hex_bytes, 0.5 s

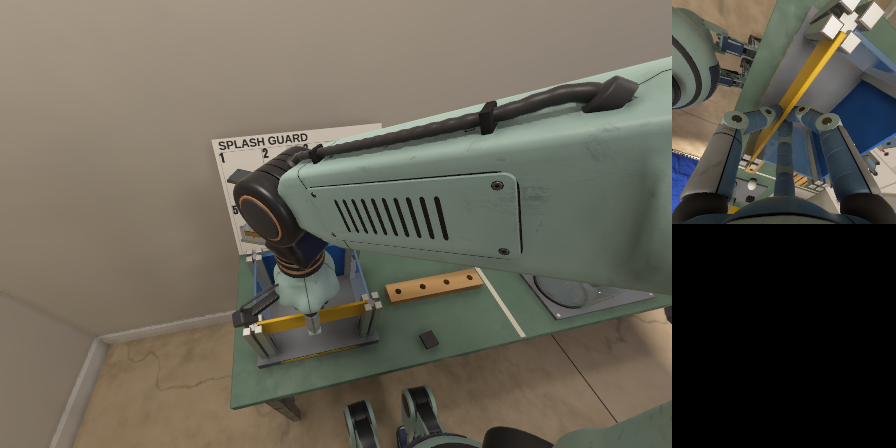R -39 413 173, 3 100 -3, -20 4 98, 1, tips 0 -10 146, 5 5 146, -6 5 145. Base. Head -12 48. Camera 574, 0 74 67, 100 0 0

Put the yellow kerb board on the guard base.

80B8129AD800800800F15800800800800800800800800800800800800800800
